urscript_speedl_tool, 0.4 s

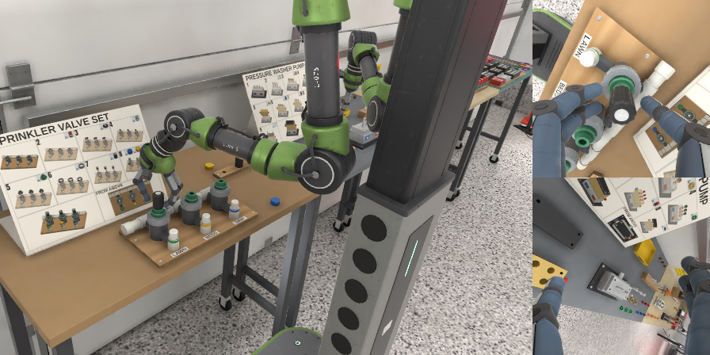R 332 531 1570, -8 71 70, -8 -71 70, 126, tips 0 -75 146, 12 74 147, -12 74 147. L -210 660 970, 0 100 0, -98 0 22, 43, tips 0 31 145, 12 -29 146, -12 -29 146. Camera 792, 5 50 86, 99 -11 0

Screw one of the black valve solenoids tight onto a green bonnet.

speedl(in_tool([0.000, 0.000, 0.000, 0.00, 0.00, 0.00]), a=5) # right
rq_move(0) # right
set_thumb([0.000, 0.000, 0.000]) # right
set_index([0.000, 0.000, 0.000]) # right
set_middle([0.000, 0.000, 0.000]) # right
speedl(in_tool([-0.002, 0.002, -0.001, 0.00, 0.00, -0.93]), a=5) # left
rq_move(167) # left
set_thumb([0.000, 0.000, 0.000]) # left
set_index([0.000, -0.003, 0.000]) # left
set_middle([0.000, 0.000, 0.000]) # left
